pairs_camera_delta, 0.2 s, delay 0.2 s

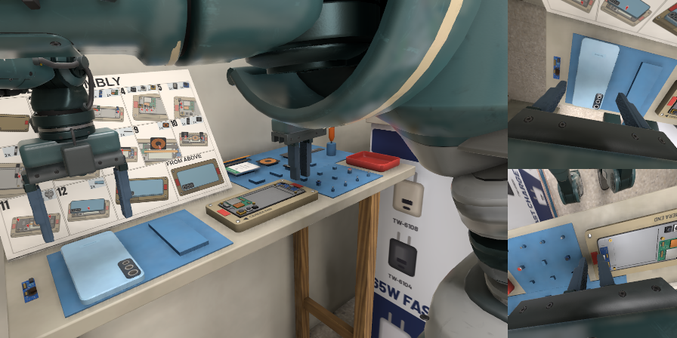R 97 7 686, 6 95 31, -79 24 -56, 19. L -231 71 460, 6 95 31, 79 -23 56, 92. Base. Camera 271, -6 -95 -31

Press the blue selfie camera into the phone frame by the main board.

R: position x=+35 y=-1 z=+20 rotation rx=+0.0 ry=+0.1 rz=-0.2 | L: position x=+0 y=+0 z=+0
